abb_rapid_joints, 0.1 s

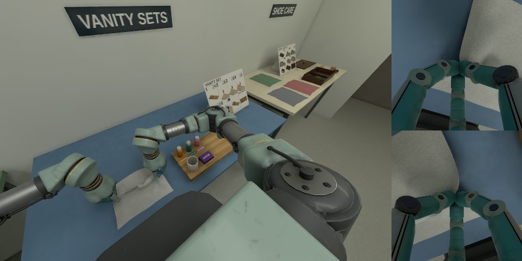R joints 68 29 -85 110 -146 111 17, 436 -98 60, 0 0 -100, -89 -45 0, 0, tips 0 -11 145, 4 3 147, -7 4 145. L joints 78 29 -97 107 -134 97 18, 446 105 59, 0 0 -100, 84 -54 0, 1, tips 0 10 145, 4 0 146, -10 -4 145. Torso joints 401. Base. Camera 91 -50 638, 56 -44 -70, -61 -79 0
T_ROB_R: MoveAbsJ [68.2,28.8,-84.8,109.6,-146.4,111.1,17.0], vmax, fine, tool0;
T_ROB_R: g_MoveTo 0.1;
T_ROB_R: Set_thumb [0.0,-10.6,145.4];
T_ROB_R: Set_index [4.2,3.4,146.9];
T_ROB_R: Set_middle [-7.1,4.0,145.2];
T_ROB_L: MoveAbsJ [77.6,29.3,-97.2,107.3,-133.8,96.5,17.9], vmax, fine, tool0;
T_ROB_L: g_MoveTo 0.5;
T_ROB_L: Set_thumb [0.0,9.5,144.6];
T_ROB_L: Set_index [4.1,-0.4,146.0];
T_ROB_L: Set_middle [-10.4,-4.1,145.4];
Set_torso [400.5];
Set_base [0.0,0.0,0.0];

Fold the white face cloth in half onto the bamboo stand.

T_ROB_R: MoveAbsJ [74.4,29.1,-83.2,111.1,-141.7,115.2,14.9], vmax, fine, tool0;
T_ROB_R: g_MoveTo 0.0;
T_ROB_R: Set_thumb [0.0,0.1,140.2];
T_ROB_R: Set_index [-12.7,-7.6,134.5];
T_ROB_R: Set_middle [7.2,-4.0,136.1];
T_ROB_L: MoveAbsJ [83.3,29.8,-95.2,109.0,-129.4,100.8,16.4], vmax, fine, tool0;
T_ROB_L: g_MoveTo 0.0;
T_ROB_L: Set_thumb [0.0,0.5,139.5];
T_ROB_L: Set_index [-12.0,7.2,134.9];
T_ROB_L: Set_middle [5.7,3.8,135.9];
